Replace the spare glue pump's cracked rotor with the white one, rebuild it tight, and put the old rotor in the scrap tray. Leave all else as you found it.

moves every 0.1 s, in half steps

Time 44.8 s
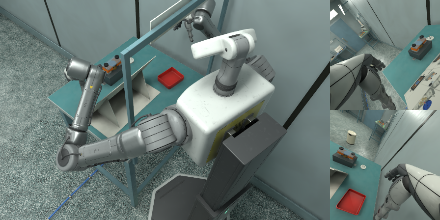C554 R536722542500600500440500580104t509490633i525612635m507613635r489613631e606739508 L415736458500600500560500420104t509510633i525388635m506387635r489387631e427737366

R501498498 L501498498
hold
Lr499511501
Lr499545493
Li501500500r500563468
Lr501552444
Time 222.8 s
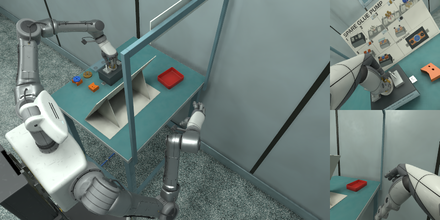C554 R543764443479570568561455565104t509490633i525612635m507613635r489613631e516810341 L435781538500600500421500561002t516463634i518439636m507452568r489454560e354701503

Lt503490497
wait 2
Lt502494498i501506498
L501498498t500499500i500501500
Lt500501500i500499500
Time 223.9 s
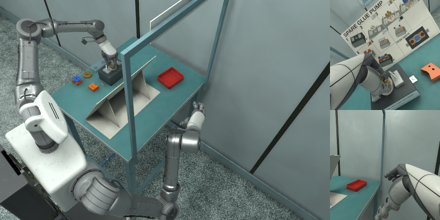C554 R543764443479570568561455565104t509490633i525612635m507613635r489613631e516810341 L435781538500600500421500561006t516466634i517436636m507452568r489454560e354701503

L499484497t499504500i499494500m500501508r500501506
L499470497t500501500m500501506r500501507
L500456496i500501500m500503506r500501506
L500448496t500499500i500501500m500501504r500501505
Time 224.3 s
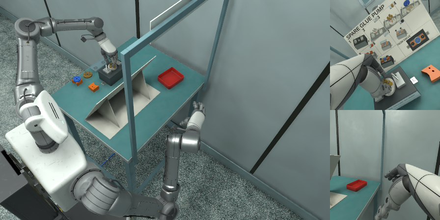C554 R543764443479570568561455565104t509490633i525612635m507613635r489613631e516810341 L434777538500600500421500561012t515470634i517430636m507453574r489455567e353700502

L500464496t500498500
L499486497m499500502
Lm499499502
hold
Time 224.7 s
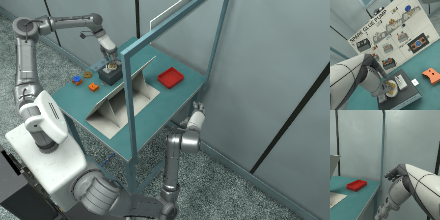C554 R543764443479570568561455565104t509490633i525612635m507613635r489613631e516810341 L435771538500600500421500561009t516468634i517430636m507454578r489456571e353698502

hold
Lt499504501i500494501m500500505
Lt497517502i500480502m499498522
Lt495531501i502468501m498476545
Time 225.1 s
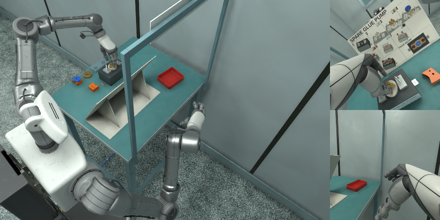C554 R543764443479570568561455565104t509490633i525612635m507613635r489613631e516810341 L434771538500600500421500561028t514479636i517416638m506454595r489456571e353698502

Lt494535498i506468498m498441548
Lt496525496i506478496m500444529
Lt498513497i506489498m502460508
Li504496499m502484500
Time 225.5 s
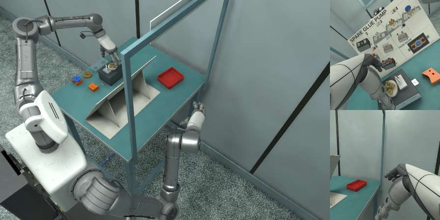C554 R543764443479570568561455565104t509490633i525612635m507613635r489613631e516810341 L434771538500600500421500561101t509509633i523389635m505394635r489456571e353698502

hold
L496494495500496500500t500497501i501505501m501503500
L471480491500474500500t501493501i500508501m500508500
L441470483502448501500t502490500i500510500m500511500
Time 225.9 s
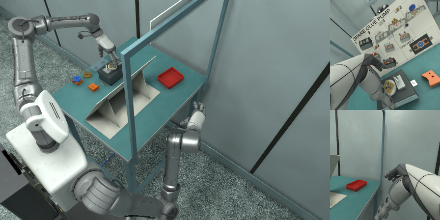C554 R543765443478570568561455565104t509490633i525612635m507613635r489613631e516810341 L431769537500600500413500550094t510505634i526395636m507394635r489456571e348697500

L418480475502430501500t502490500i500510500m500511500
L411496472500424500500t502491500i500510500m500511500
L412508472500422500500t501491500i500510500m500511500
L415512472500422500500t502490500i500510500m500511500
